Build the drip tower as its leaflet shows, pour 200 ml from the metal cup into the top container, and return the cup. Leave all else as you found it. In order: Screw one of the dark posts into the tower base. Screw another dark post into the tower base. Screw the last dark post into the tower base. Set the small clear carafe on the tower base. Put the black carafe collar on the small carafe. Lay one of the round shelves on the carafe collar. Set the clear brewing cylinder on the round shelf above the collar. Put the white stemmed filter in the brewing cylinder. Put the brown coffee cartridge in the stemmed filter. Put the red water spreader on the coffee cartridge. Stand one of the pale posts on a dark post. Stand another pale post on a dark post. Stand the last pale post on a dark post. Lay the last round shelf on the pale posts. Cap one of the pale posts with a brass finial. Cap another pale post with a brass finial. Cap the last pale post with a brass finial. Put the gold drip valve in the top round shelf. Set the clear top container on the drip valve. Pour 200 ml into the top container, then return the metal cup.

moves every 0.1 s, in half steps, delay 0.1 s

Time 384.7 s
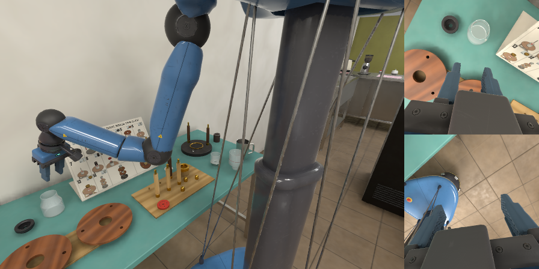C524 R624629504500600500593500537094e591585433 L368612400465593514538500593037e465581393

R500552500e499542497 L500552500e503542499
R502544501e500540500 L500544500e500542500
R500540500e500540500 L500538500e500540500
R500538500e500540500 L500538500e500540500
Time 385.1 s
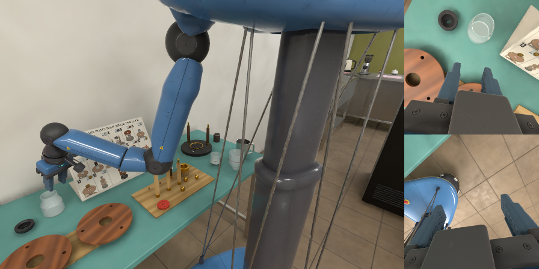C524 R624640505500600500593500537094e591594433 L368623400465593514538500593037e465590393

R500540500e500540500 L500542500e500540500
R500538500e500540500 L500540500e500540500
R500532500e502540501 L500532500e498540499
R500520500e501536503 L500520500e496534500
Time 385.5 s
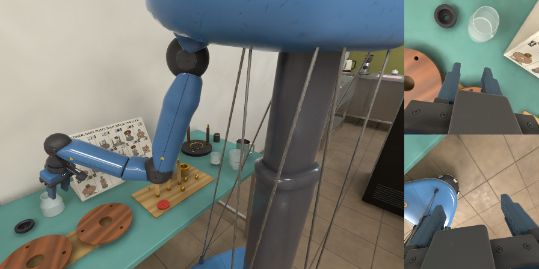C524 R624648504500600500593500537094e591603433 L368631400465593514538500593037e465599393

hold
hold
hold
hold
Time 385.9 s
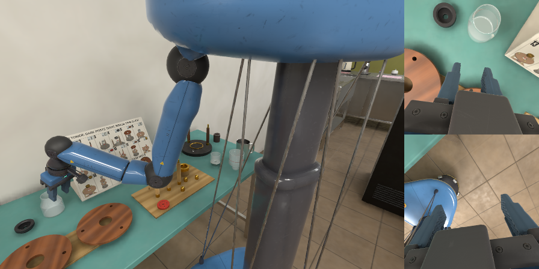C524 R624649505500600500593500537094e591605433 L368632400465593514538500593037e465601393

R500502500
R493498501502498501460
R472486506509496504460
R448472511515494506460
R428462518520492508500
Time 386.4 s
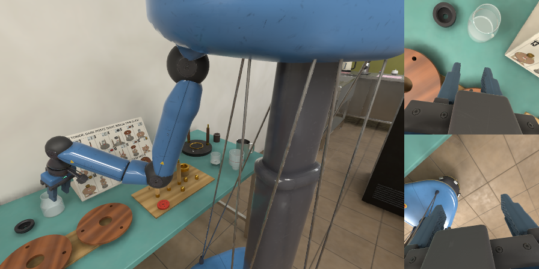C524 R620647506498600505592500539090e590605430 L368632400465593514538500593037e465601393

R415458521523488512461
R408456525523488512500
R402456529523488512500
R399456530522486514500
